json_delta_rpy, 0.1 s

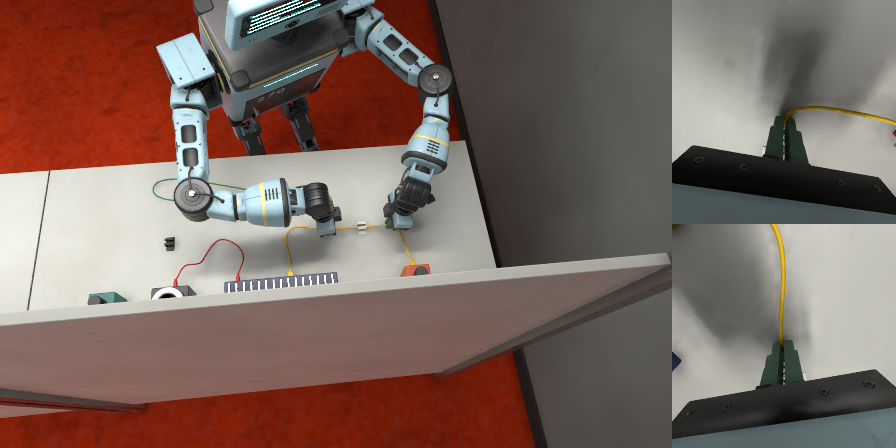R 518 -69 24, 8 19 -98, -91 41 0, 4. L 590 93 23, -9 -18 -98, 91 -41 -1, 4. Base. Camera 989 -362 1341, -33 22 -92, 50 87 3

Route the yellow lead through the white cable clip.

{"right": {"position": {"x": -0.8, "y": 1.2, "z": -2.6}, "grip": 0.06}, "left": {"position": {"x": -1.3, "y": 0.8, "z": -2.6}, "grip": 0.06}}
